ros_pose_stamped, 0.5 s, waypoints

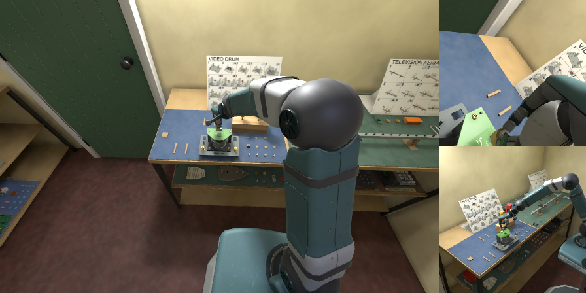R 565 295 150, 3 1 -100, 87 49 3, 0, tips 15 35 124, 16 56 125, 7 45 63. Base. Head 10 53. Camera 13 186 729, 59 11 -80, 18 -98 0
pose: {position: {x: 0.5652, y: 0.2945, z: 0.1503}, orientation: {x: 0.507, y: 0.862, z: 0.013, w: 0.010}}
gripper: {position: 0.0000}
thumb: {thumb_x: 0.0150, thumb_y: 0.0355, thumb_z: 0.1237}
index: {index_x: 0.0163, index_y: 0.0563, index_z: 0.1248}
middle: {middle_x: 0.0067, middle_y: 0.0446, middle_z: 0.0630}
base: {forward: 0.0000, left: 0.0000, turn_left: 0.000}
head: {pan: 0.177, tilt: 0.923}

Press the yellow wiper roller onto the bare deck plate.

pose: {position: {x: 0.5470, y: 0.3627, z: 0.1047}, orientation: {x: 0.460, y: 0.888, z: 0.013, w: 0.009}}
thumb: {thumb_x: 0.0172, thumb_y: 0.0474, thumb_z: 0.1197}
index: {index_x: 0.0180, index_y: 0.0456, index_z: 0.1207}
middle: {middle_x: 0.0066, middle_y: 0.0446, middle_z: 0.0628}
head: {pan: 0.174, tilt: 0.923}
